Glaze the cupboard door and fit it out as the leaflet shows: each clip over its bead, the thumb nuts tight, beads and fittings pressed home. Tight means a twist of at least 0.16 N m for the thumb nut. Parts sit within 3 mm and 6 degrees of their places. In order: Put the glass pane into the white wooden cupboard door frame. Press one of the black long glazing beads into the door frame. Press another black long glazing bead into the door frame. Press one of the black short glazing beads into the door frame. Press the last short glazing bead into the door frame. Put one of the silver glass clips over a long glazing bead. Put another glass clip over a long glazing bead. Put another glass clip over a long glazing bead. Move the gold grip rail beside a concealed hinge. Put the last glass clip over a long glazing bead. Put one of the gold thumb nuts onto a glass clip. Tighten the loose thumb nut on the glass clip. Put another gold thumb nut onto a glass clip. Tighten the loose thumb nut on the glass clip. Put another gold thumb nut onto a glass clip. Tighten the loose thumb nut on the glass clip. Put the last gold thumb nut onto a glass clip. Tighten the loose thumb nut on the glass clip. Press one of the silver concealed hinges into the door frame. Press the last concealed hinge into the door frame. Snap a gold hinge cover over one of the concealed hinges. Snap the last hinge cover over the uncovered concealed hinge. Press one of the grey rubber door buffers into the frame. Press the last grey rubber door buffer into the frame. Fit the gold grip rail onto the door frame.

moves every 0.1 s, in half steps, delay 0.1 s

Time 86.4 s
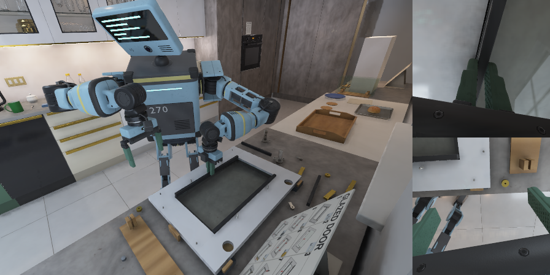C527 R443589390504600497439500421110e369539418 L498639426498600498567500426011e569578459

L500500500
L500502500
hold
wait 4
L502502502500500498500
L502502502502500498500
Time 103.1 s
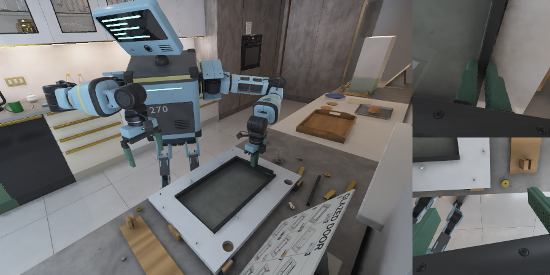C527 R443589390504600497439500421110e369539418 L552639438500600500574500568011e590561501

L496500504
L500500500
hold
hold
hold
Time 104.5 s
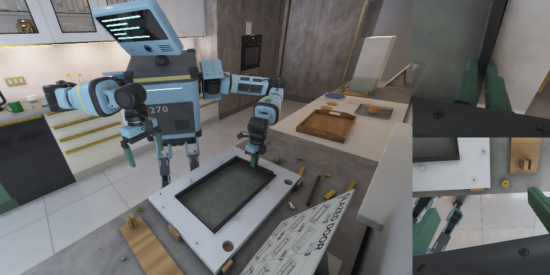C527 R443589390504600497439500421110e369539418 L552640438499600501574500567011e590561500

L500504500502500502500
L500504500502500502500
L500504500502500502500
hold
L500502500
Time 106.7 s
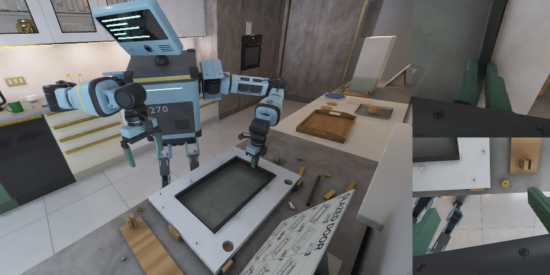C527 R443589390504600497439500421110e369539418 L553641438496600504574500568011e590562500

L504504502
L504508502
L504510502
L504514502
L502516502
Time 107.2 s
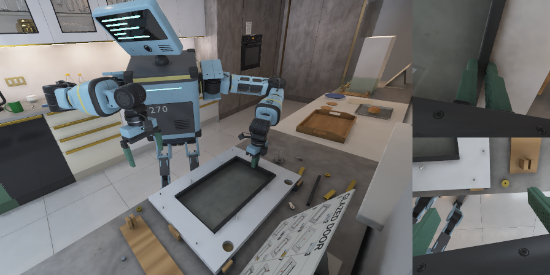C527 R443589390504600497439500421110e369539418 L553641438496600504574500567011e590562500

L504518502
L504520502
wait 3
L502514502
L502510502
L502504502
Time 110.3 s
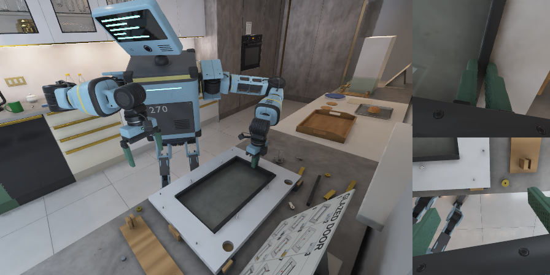C527 R443589390504600497439500421110e369539418 L553641438497600503574500567011e590562500

hold
L504514504
L504510504
L504506504
L502504504
L502502504
L502500504
hold
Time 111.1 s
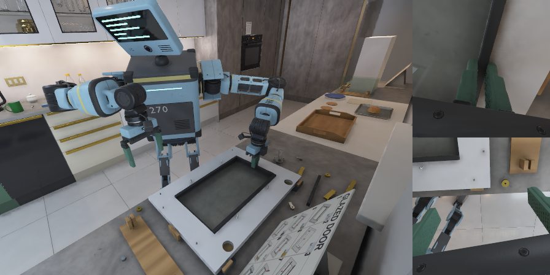C527 R443589390504600497439500421110e369539418 L553641438497600503574501567011e590561501

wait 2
L500498502
L500496500
L500492500
L498490500
L498492500
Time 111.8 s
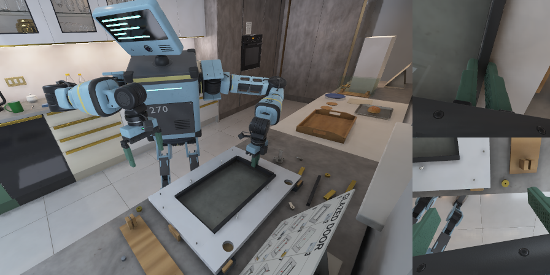C527 R443589390504600497439500421110e369539418 L553640438497600503574500567011e590561501

hold
L500504500
L500508500
L500510500
L502508502
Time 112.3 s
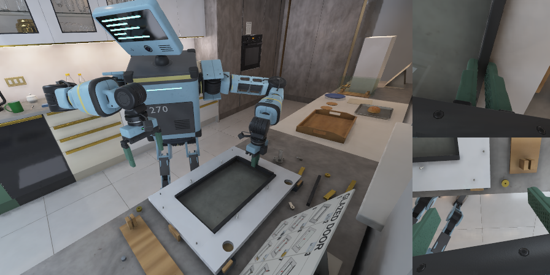C527 R443589390504600497439500421110e369539418 L553640438497600503574500567011e590561501

L502506502
L502506502
hold
L500506502
L500508502
L500512500
L500514502
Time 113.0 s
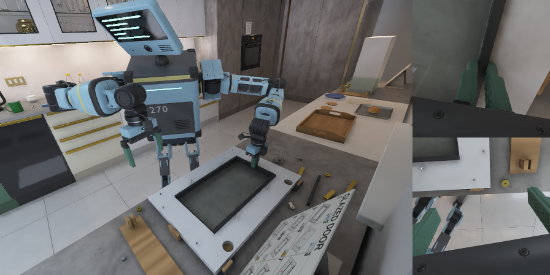C527 R443589390504600497439500421110e369539418 L553641438497600503574500567011e590562500

L500516502
L500518502
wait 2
L500514502
L500510502
L500506502
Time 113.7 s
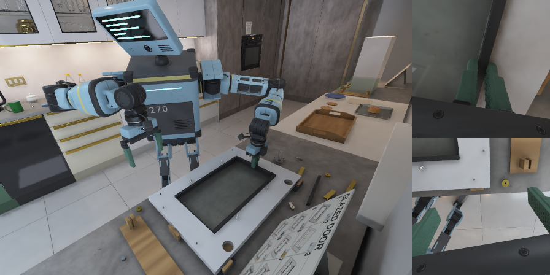C527 R443589390504600497439500421110e369539418 L553641438497600503574500568011e590562500

L500504502500502502517
hold
L500504502502500500500
hold
hold
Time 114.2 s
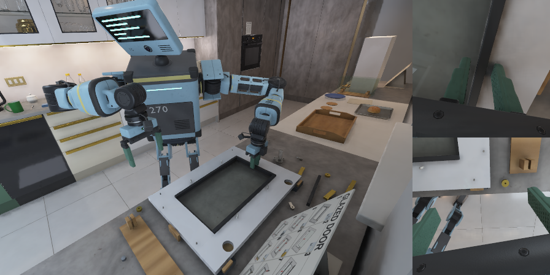C527 R443589390504600497439500421110e369539418 L553641438497600504574500567028e590562500

hold
L500502502
L500500502
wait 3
L500500498498500498500
L500500496496500496500
L500498498494500496500
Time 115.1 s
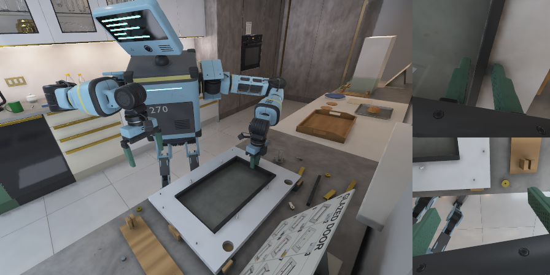C527 R443589390504600497439500421110e369539418 L553641438498600503574500567028e590562500

L498498498
L500500498498500498500
hold
hold
L498500500500500500472
hold
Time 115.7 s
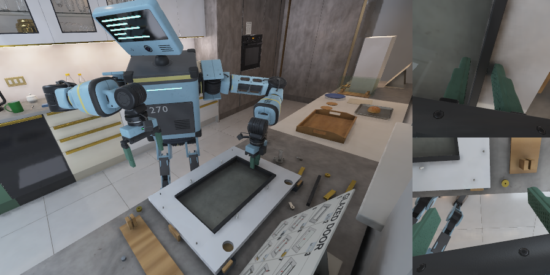C527 R443589390504600497439500421110e369539418 L553641438500600500574500567028e590561501

L500500500
hold
hold
hold
hold
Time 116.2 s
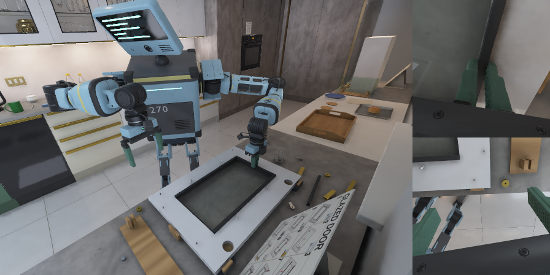C527 R443589390504600497439500421110e369539418 L553641438500600500574500567011e590561501

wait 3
L498498500
L500496500
L500492498
L500488498
hold
L502498502
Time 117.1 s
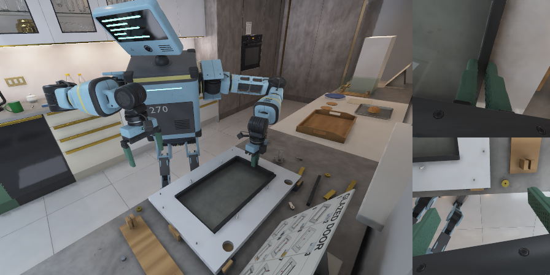C527 R443589390504600497439500421110e369539418 L553639438500600500574500567011e590561501

L502504502
L502508502
L502510502
L502508502
L502506500
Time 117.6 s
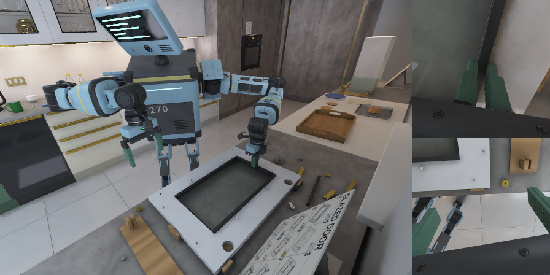C527 R443589390504600497439500421110e369539418 L553641438499600500574500567011e590561501

hold
L502506502
L504506502
L504508502
L504510502
L504514502
L504516502
hold
L504518502
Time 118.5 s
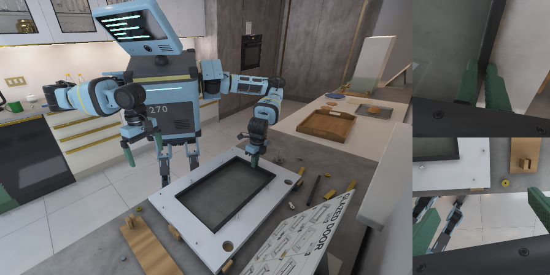C527 R443589390504600497439500421110e369539418 L553641438499600500574500567011e590561501

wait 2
L504514502
L504510504
L502508504
L502506504500500500517
hold
L502502500
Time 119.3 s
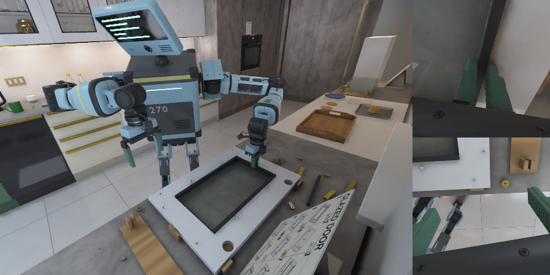C527 R443589390504600497439500421110e369539418 L553641438499600500574500567019e590561502

hold
hold
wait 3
L504476500
L508452495500502500500
L517440487500512500500
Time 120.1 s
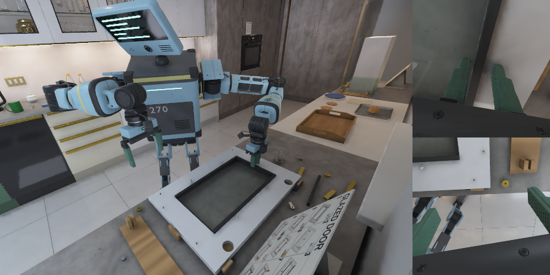C527 R443589390504600497439500421110e369539418 L554638438499600500574500567028e590561502

L529444478500522500500
L536464473500530500500
L540484471500534500500
L540496471500534500500
L540500473500534500500
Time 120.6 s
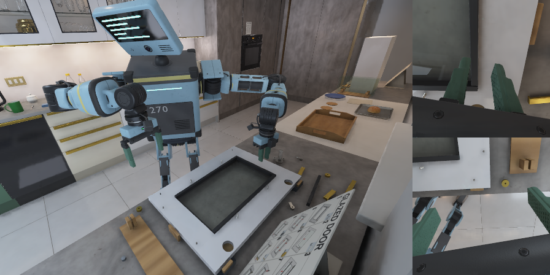C527 R443589390504600497439500421110e369539418 L562628432499600500588501548028e591558503

L540502473500534498500
L538500473500534498500
L538498471500536500500
L540498473500534500500
L540498473500534500500
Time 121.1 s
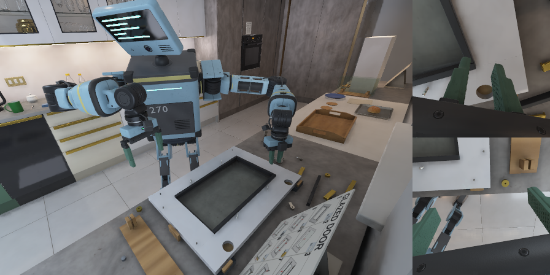C527 R443589390504600497439500421110e369539418 L573628425500600500599500517028e590560499

L538498473500534498500
L540498471498534498500e497498480
L542500471498534500500
L544504471500534500500
L546510473500536500500
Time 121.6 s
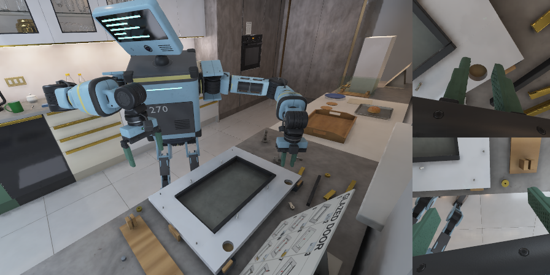C527 R443589390504600497439500421110e369539418 L584627417500600500599500485028e589560494

L550514470500536500500
L554518468500534498500
L556522466500534498500
L558522466498534500500
L558526466498534500500
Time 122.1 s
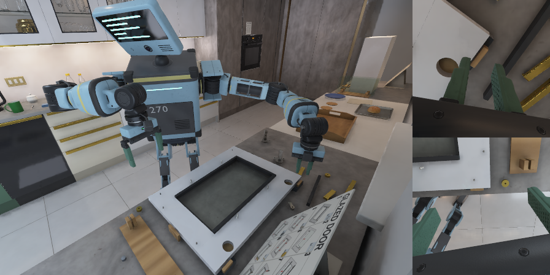C527 R443589390504600497439500421110e369539418 L598632409500600500589500454028e586564485

L556532466500534498500
L540544475500524498500
L525554484500514498500
L514550493
L506540496
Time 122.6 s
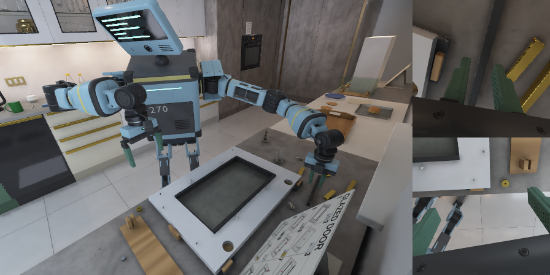C527 R443589390504600497439500421110e369539418 L609643402500600500577500436028e580570472

L502526498
L500516498
hold
hold
hold
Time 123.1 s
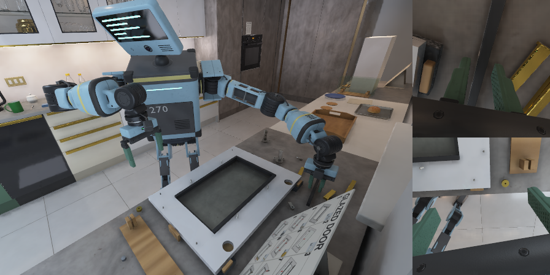C527 R443589390504600497439500421110e369539418 L610648402500600500577500436028e577573469

L500500500500502500472
hold
hold
hold
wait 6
L498476504
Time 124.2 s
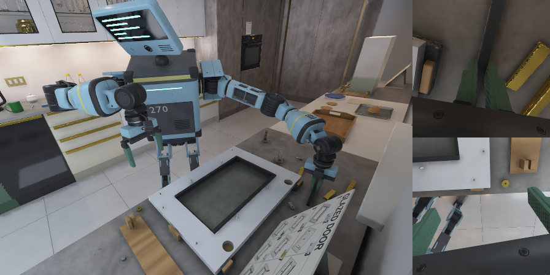C527 R443589390504600497439500421110e369539418 L610648402500600500576500435011e577573469

L494448506
L487424509500502500500
L474418508500506500500
L448438502500518502500
L419466494500528502500
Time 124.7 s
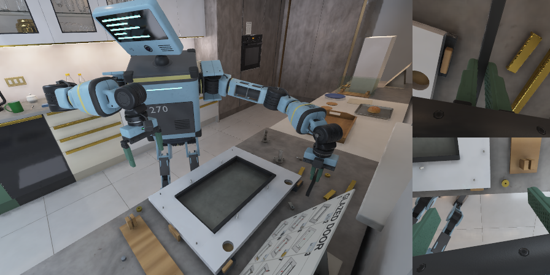C527 R443589390504600497439500421110e369539418 L607634404501600500575499434011e582567476

L405486491502534500500
L403492491502536500500
L403494491500536502500
L405494491500534502500
L405494491500534502500e493498482
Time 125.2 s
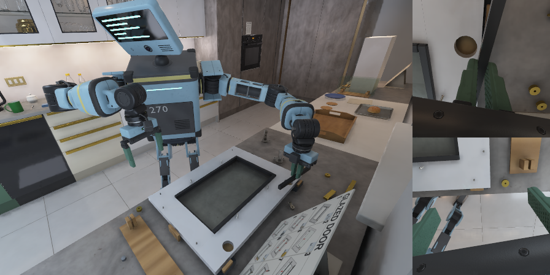C527 R443589390504600497439500421110e369539418 L583629401501600500551500414011e584565478

L405496489500536500500e490498477
L407496489500536500500
L407496491500534500500
L405494489500534502500
L407494487500536502500
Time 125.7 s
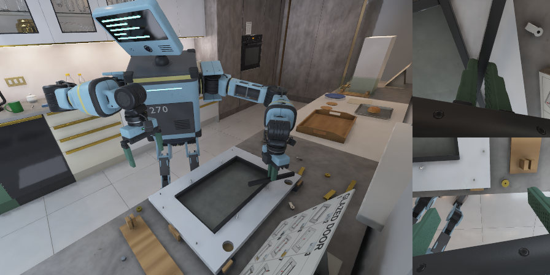C527 R443589390504600497439500421110e369539418 L558627399501600500521499402011e581566472

L408496480500536500500
L410498476500534500500
L412500470500534498500
L415500466500534498500
L413502464500536500500
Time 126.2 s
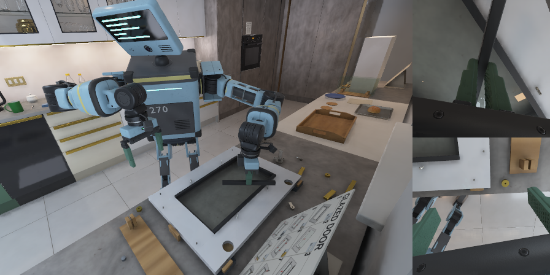C527 R443589390504600497439500421110e369539418 L533627393501600500488500401011e572569459

L413506466500536500500
L412504468498534498500
L412500470498534498500
L410500470500536500500
L412504468500536500500
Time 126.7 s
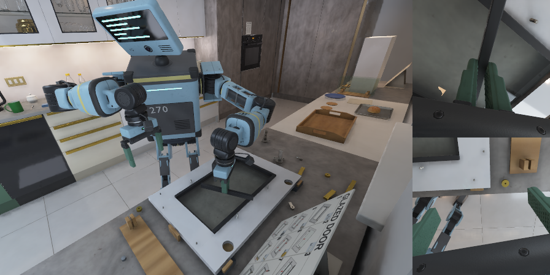C527 R443589390504600497439500421110e369539418 L509627384502600499456500410011e556571445

L411504466498534500500
L413502466498532498500
L422510469498530498500
L438520476500524500500
L465528486500514500500
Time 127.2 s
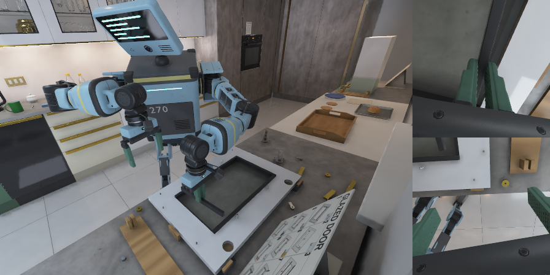C527 R443589390504600497439500421110e369539418 L486629375502600498431500428011e536571434

L488530495498506500500
L498524500
L500514500
L500506500
hold
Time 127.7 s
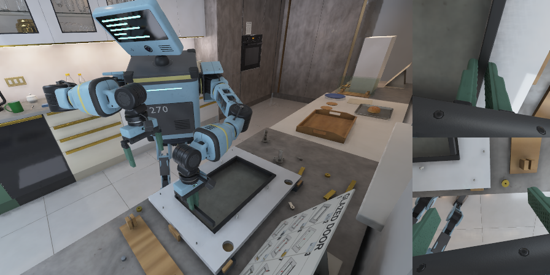C527 R443589390504600497439500421110e369539418 L481635373502600498426500433011e530573433

hold
hold
L500502500
L500504500
L500506500
L500506502
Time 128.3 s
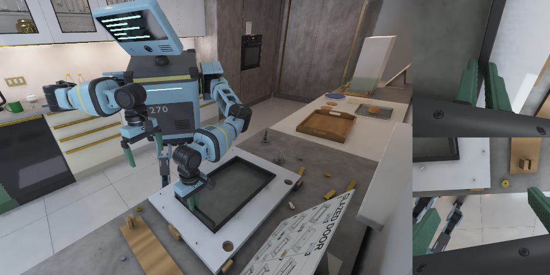C527 R443589390504600497439500421110e369539418 L481636373502600498426500433011e530574433

L500506502
L500506502
hold
L498500502
hold
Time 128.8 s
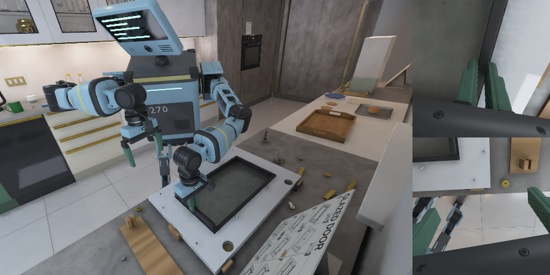C527 R443589390504600497439500421110e369539418 L481637374502600498426500433011e530575433

L498498502
hold
L498500502
hold
L498500502
hold
L496500504
hold
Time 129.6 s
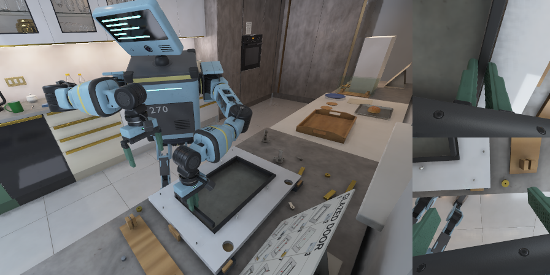C527 R443589390504600497439500421110e369539418 L481637374502600497426500433011e531574433

L500500500
hold
hold
hold
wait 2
L498500500
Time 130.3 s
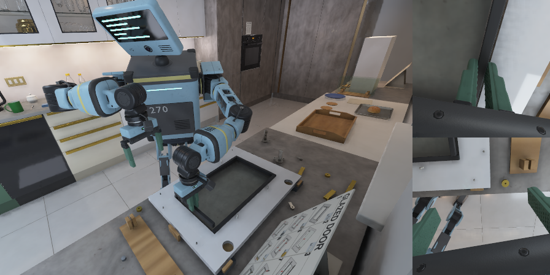C527 R443589390504600497439500421110e369539418 L481637374502600497426500433011e531574433

L498502500502500500500
L498504500502500502500
L500506500502500502500
L500506500502500502500
L498504500
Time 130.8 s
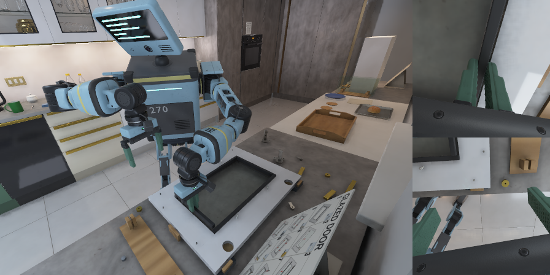C527 R443589390504600497439500421110e369539418 L481638374501600499426500433011e530575433

L498504500500500502500
L498506500502500502500
L498506500
L498506500
L498508500
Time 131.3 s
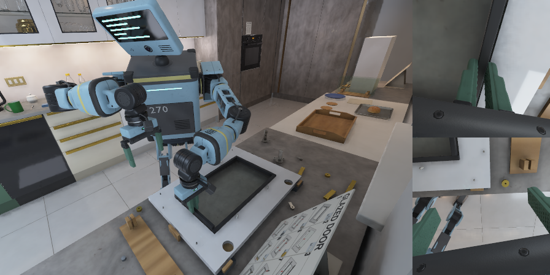C527 R443589390504600497439500421110e369539418 L481639374500600500426500433011e529575433

L500508500
L500508500
L500508500
L498506500
L498506500
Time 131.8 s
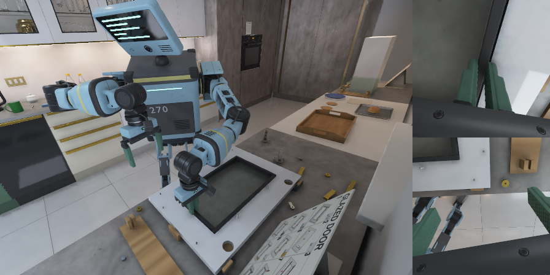C527 R443589390504600497439500421110e369539418 L481641374500600500426500433011e529576433

L500506500
L500500500
hold
hold
hold
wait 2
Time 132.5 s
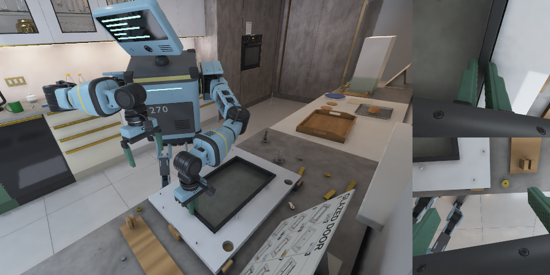C527 R443589390504600497439500421110e369539418 L480641374500600500426500433011e528576433

hold
L500500498
hold
L498500498
hold
L498500498
L496500498
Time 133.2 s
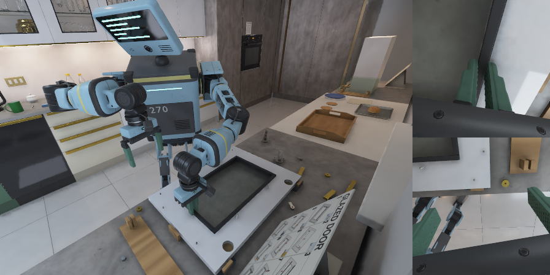C527 R443589390504600497439500421110e369539418 L480641373500600500426500433011e528576433

hold
L496502498
L498504500
L498508500
L498512500
L498516500
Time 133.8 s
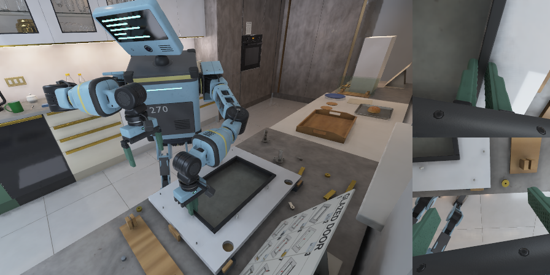C527 R443589390504600497439500421110e369539418 L480641373501600500426501433011e527576433

hold
L498518500
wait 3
L498516500
L498512500
L500510502
L500508502500500500517
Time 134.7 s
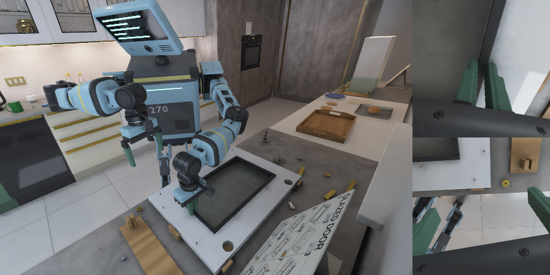C527 R443589390504600497439500421110e369539418 L480641373501600500426501433011e527576433

hold
hold
hold
hold
hold
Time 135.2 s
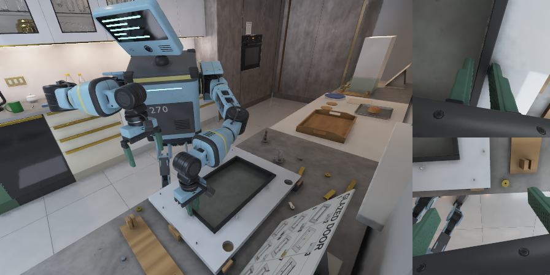C527 R443589390504600497439500421110e369539418 L480641373501600500426501433028e527576433

hold
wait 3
L502478496
L508454493500496502528
L519440489498484506500
L533448488501472510500
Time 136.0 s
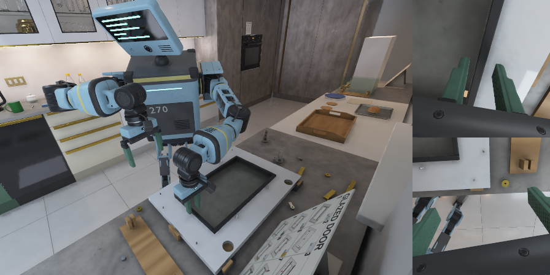C527 R443589390504600497439500421110e369539418 L481635372499600500427499431037e529574432

L539460485501468512500
L539472485501466512500
L535480485501466512500
L533482486501466512500
L533484488501466512500
